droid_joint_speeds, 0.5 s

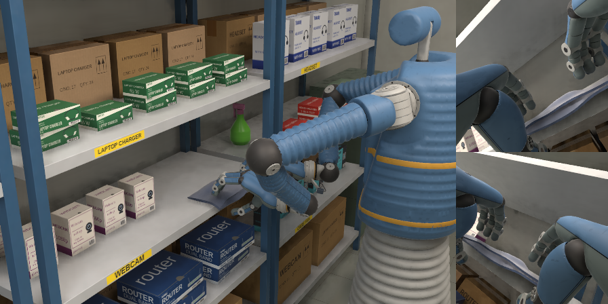R joints 74 4 52 106 -34 89 -59, 583 206 1013, 72 40 -57, 50 28 82, 77, tips 27 23 198, 37 126 200, 7 126 200, -22 126 194. L joints 75 58 41 127 -48 102 -51, 581 378 1012, 80 14 -58, -57 -10 -82, 80, tips 27 -20 198, 37 -127 200, 7 -126 200, -22 -126 194. Torso joints 435. Camera -465 1968 1893, 52 -78 -34, -84 -55 -1

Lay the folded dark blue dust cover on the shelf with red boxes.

[0.00, 0.00, 0.00, 0.00, 0.00, 0.00, 0.00, 0.65, 0.000, 0.017, 0.000, 0.001, -0.019, -0.001, 0.000, -0.018, -0.001, 0.000, -0.022, 0.000, -0.01, -0.01, 0.00, -0.01, 0.00, 0.02, 0.00, 0.68, 0.000, -0.025, 0.000, 0.000, 0.023, -0.001, 0.000, 0.021, -0.001, 0.000, 0.024, 0.000, 0.000]
